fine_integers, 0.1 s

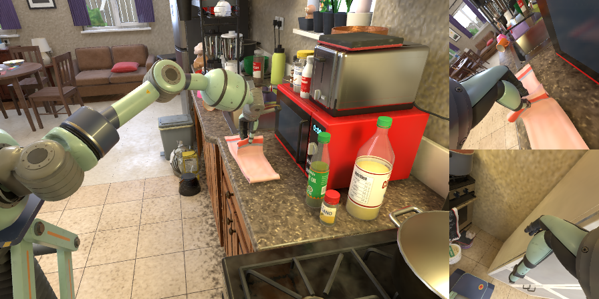R 315 4 362, 0 0 -100, 100 0 0, 96, tips 15 -12 123, 21 106 124, 4 106 125, -13 107 122. L -378 756 84, -1 -3 -100, 100 0 -1, 0, tips 15 -35 125, 22 -50 126, 4 -50 126, -12 -47 122. Camera 588 499 585, -87 14 -48, 18 98 -3
31527,441,36225,22232,22183,-21,9600,1493,-1201,12307,2112,10563,12425,394,10631,12533,-1255,10666,12163,-37775,75587,8379,22066,22158,-412,0,1481,-3528,12540,2187,-5011,12563,381,-5016,12587,-1233,-4703,12191

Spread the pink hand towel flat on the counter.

31506,488,36222,22228,22190,-8,9600,1492,-1200,12307,2112,10562,12425,393,10631,12533,-1256,10666,12164,-33118,75667,11172,21914,22000,-676,0,1905,-7132,10858,1809,-2965,11602,491,-4045,12096,-1233,-4695,12190
